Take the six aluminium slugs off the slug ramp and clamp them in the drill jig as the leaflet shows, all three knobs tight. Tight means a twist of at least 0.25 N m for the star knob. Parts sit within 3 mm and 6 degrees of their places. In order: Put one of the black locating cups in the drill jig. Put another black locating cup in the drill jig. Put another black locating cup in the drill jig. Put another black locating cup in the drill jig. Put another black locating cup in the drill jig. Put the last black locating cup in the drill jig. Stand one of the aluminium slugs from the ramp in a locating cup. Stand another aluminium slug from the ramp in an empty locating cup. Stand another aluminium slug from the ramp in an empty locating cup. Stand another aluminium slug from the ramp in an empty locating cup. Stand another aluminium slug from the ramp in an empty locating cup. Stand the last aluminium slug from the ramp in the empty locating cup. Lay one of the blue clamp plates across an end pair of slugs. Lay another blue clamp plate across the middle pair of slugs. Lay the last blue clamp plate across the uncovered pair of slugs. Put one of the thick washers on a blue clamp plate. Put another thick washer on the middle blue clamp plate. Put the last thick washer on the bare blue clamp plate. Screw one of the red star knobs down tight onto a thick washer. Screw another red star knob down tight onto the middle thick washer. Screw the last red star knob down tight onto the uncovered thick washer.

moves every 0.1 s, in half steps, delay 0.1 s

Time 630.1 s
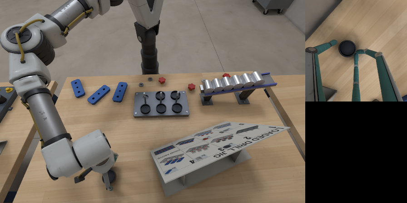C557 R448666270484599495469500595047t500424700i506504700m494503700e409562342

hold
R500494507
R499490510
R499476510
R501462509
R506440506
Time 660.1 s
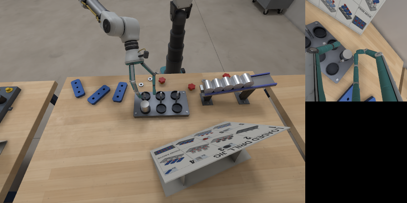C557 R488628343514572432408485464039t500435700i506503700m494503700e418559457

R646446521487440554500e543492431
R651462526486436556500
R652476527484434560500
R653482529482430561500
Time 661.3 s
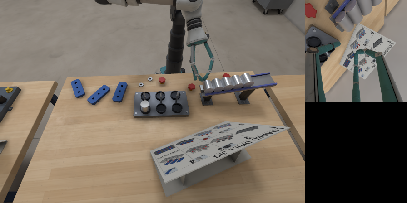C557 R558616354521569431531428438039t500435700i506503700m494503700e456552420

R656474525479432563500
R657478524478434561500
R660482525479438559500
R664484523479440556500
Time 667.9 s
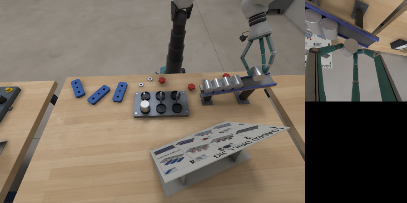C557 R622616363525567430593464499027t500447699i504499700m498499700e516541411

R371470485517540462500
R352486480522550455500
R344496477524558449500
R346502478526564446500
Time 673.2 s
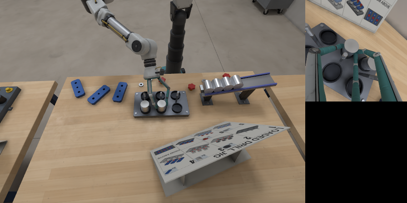C557 R501656343513571431402499481026t500448699i504500700m498499700e427571445

R504498502t500483500i501504500m497504500
Rt500481499m497504499
Rt500481499i501503499
Rt500495499
Rt500504501
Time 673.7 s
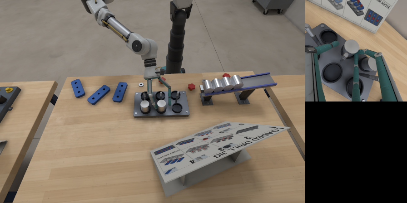C557 R501656343513571431402500481044t500428698i506504700m494503699e428571445

Rt500506501
Rt500505501
hold
hold
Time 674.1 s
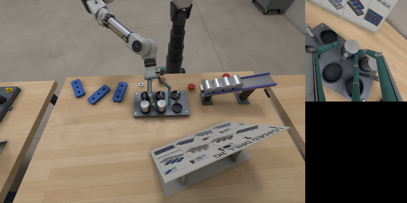C557 R501657343513571431402500481040t500435699i506503699m494503699e428571445

hold
R497490502
R494480501
R494458501
R498432504498498501500
R507400505498492508500
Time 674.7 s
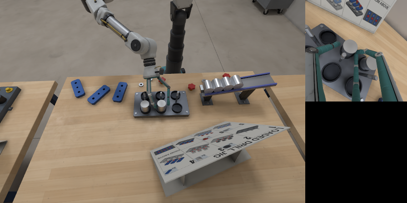C557 R500653342513571431402500481040t500435699i506503699m494503699e426569446

R520376507496482516500
R544362512494466529500
R573366518490452543500e511460480
R603390521488438555500
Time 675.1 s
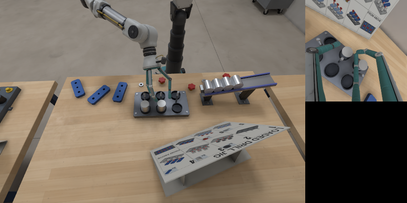C557 R504635343514571431405490471040t500435699i506503699m494503699e425564447

R625420525486430564500
R635450526485424569500
R636468527482422573500
R634476528480420574500
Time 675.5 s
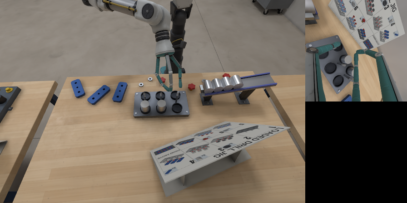C557 R522623347516570431431458441040t500435699i506503699m494503699e434561436

R634478528479418575500
R636478527479418575500
R638478526478418578500e592466431
R637480525478418578500e598460434
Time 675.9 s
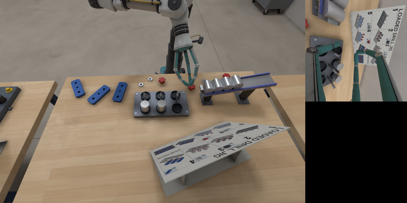C557 R543620351519569430483432428040t500435699i506503699m494503699e447558425

R638480522478418578500e605452437
R641478524477420576500
R644478525476420574500
R649478529475422572500
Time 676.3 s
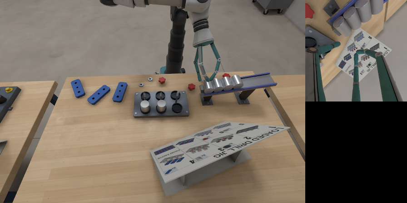C557 R565617354521569430542429443040t500435699i506503699m494503699e466550415

R649478529475424572500
R653478532475430568500
R653480529478436561500
R642490529481448550500
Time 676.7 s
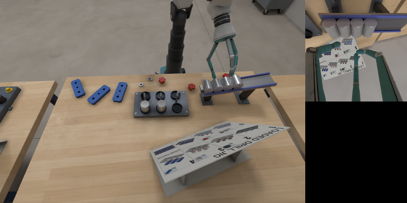C557 R589614359524567430582448478040t500435699i506503699m494503699e488542410

R621504529485460539500
R585522523491474524500
R551536517
R524532509
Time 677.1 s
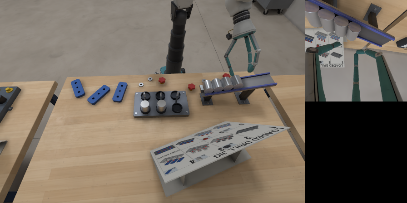C557 R607615363525567430594466500040t500435699i506503699m494503699e504540410

R509520504
hold
hold
hold
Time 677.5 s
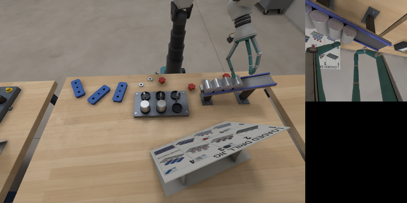C557 R609618363525567430594466501040t500435699i506503699m494503699e505542409

hold
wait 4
R501516502
R501530502
R501538502
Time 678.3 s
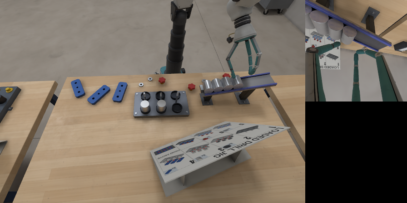C557 R609620363525567430594466501040t500435699i506503699m494503699e506543409

R503534501
R508526502
R512520505
R518516503
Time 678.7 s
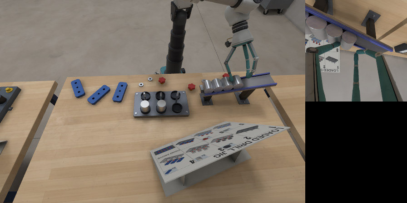C557 R609625363525567430594466501039t500436699i506503699m494503699e507545409

R523516503t500498500
R530518504t500497501
R533518504t500497501
Rt500498501
